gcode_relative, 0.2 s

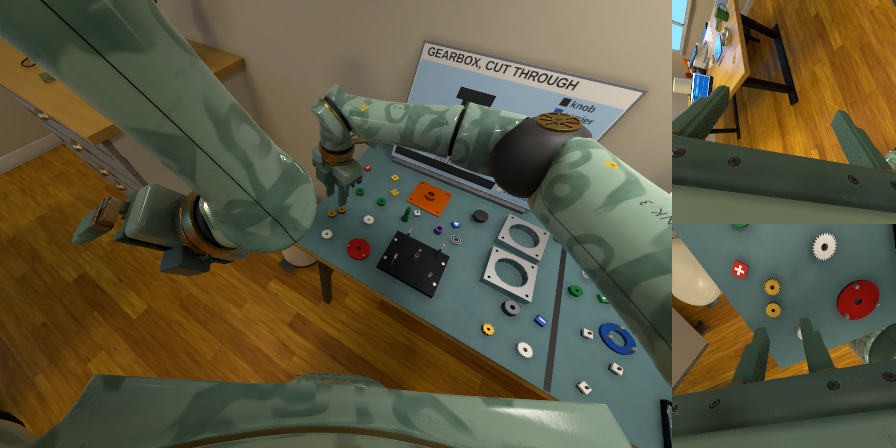R 542 22 866, -1 1 -100, -72 -70 0, 34. L 291 243 1047, 3 85 -53, 20 -52 -83, 110. Base. Camera 158 4 1311, 56 3 -83, 5 -100 0

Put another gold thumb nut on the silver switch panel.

T1 G91 G1 X3.4 Y6.7 Z-20.9 A0.0 B0.4 C3.1 S33.8
